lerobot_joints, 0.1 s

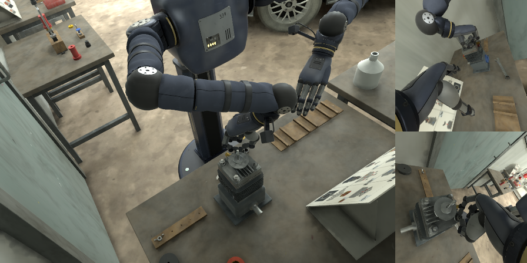R joints 103 24 -112 93 115 -107 -157, 450 -166 208, 0 0 -100, -74 -67 0, 1, tips 12 35 107, 24 56 109, 7 45 69, -10 41 62, -22 41 56. L joints 85 57 -87 126 84 -44 9, 439 75 248, 4 -19 -98, -47 87 -18, 96, tips 15 14 122, 21 -109 123, 4 -109 124, -13 -109 121, -28 -107 100. Torso joints 691. Base. Camera 896 -456 894, -63 25 -74, 52 84 -16
{"right_j1.pos": 102.7, "right_j2.pos": 24.4, "right_j3.pos": -112.4, "right_j4.pos": 93.2, "right_j5.pos": 115.0, "right_j6.pos": -107.0, "right_j7.pos": -157.4, "right_grip.pos": 1, "right_thumb_x.pos": 11.5, "right_thumb_y.pos": 35.1, "right_thumb_z.pos": 106.8, "right_index_x.pos": 24.1, "right_index_y.pos": 56.4, "right_index_z.pos": 109.3, "right_middle_x.pos": 6.7, "right_middle_y.pos": 44.9, "right_middle_z.pos": 69.4, "right_ring_x.pos": -10.2, "right_ring_y.pos": 41.0, "right_ring_z.pos": 62.2, "right_little_x.pos": -21.9, "right_little_y.pos": 40.7, "right_little_z.pos": 55.8, "left_j1.pos": 85.0, "left_j2.pos": 56.9, "left_j3.pos": -86.7, "left_j4.pos": 125.7, "left_j5.pos": 83.6, "left_j6.pos": -43.5, "left_j7.pos": 9.4, "left_grip.pos": 100, "left_thumb_x.pos": 15.3, "left_thumb_y.pos": 14.4, "left_thumb_z.pos": 121.7, "left_index_x.pos": 21.3, "left_index_y.pos": -108.5, "left_index_z.pos": 123.1, "left_middle_x.pos": 3.7, "left_middle_y.pos": -108.9, "left_middle_z.pos": 123.9, "left_ring_x.pos": -12.8, "left_ring_y.pos": -109.4, "left_ring_z.pos": 120.8, "left_little_x.pos": -27.9, "left_little_y.pos": -106.8, "left_little_z.pos": 100.0, "t1.pos": 691.1, "forward.pos": 0.0, "left.pos": 0.0, "turn_left.pos": 0.0}

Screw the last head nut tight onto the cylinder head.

{"right_j1.pos": 102.6, "right_j2.pos": 24.4, "right_j3.pos": -112.5, "right_j4.pos": 92.9, "right_j5.pos": 114.8, "right_j6.pos": -106.9, "right_j7.pos": -157.6, "right_grip.pos": 0, "right_thumb_x.pos": 18.1, "right_thumb_y.pos": 40.6, "right_thumb_z.pos": 103.8, "right_index_x.pos": 21.0, "right_index_y.pos": 51.0, "right_index_z.pos": 105.2, "right_middle_x.pos": 6.7, "right_middle_y.pos": 44.9, "right_middle_z.pos": 68.6, "right_ring_x.pos": -10.2, "right_ring_y.pos": 41.0, "right_ring_z.pos": 61.9, "right_little_x.pos": -21.8, "right_little_y.pos": 40.8, "right_little_z.pos": 55.9, "left_j1.pos": 85.0, "left_j2.pos": 56.8, "left_j3.pos": -86.7, "left_j4.pos": 125.6, "left_j5.pos": 83.7, "left_j6.pos": -43.5, "left_j7.pos": 9.4, "left_grip.pos": 100, "left_thumb_x.pos": 15.4, "left_thumb_y.pos": 14.5, "left_thumb_z.pos": 121.7, "left_index_x.pos": 21.4, "left_index_y.pos": -108.5, "left_index_z.pos": 123.2, "left_middle_x.pos": 3.7, "left_middle_y.pos": -108.9, "left_middle_z.pos": 123.8, "left_ring_x.pos": -12.8, "left_ring_y.pos": -109.6, "left_ring_z.pos": 120.7, "left_little_x.pos": -28.1, "left_little_y.pos": -107.2, "left_little_z.pos": 99.4, "t1.pos": 691.0, "forward.pos": 0.0, "left.pos": 0.0, "turn_left.pos": 0.0}
